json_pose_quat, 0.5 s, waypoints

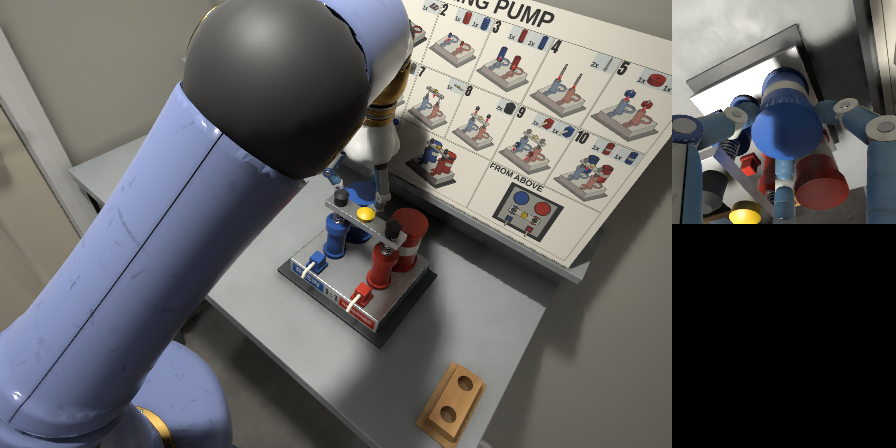R 562 -30 145, 0 -1 -100, 49 -87 1, 53, tips 0 -32 146, 31 19 146, -30 18 146. Base. Camera 105 -231 589, 61 32 -73, 54 -84 8
{"arm": {"position": [0.562, -0.030, 0.145], "rotation": [0.007, 0.968, 0.252, 0.000], "gripper": 0.053, "thumb": [0.000, -0.032, 0.146], "index": [0.031, 0.019, 0.146], "middle": [-0.030, 0.018, 0.146]}, "base": [0.000, 0.000, 0.000]}

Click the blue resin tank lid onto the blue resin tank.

{"arm": {"position": [0.562, -0.031, 0.139], "rotation": [0.001, 0.968, 0.252, 0.001], "gripper": 0.038, "thumb": [0.001, -0.018, 0.142], "index": [0.010, 0.007, 0.139], "middle": [-0.010, 0.008, 0.139]}}
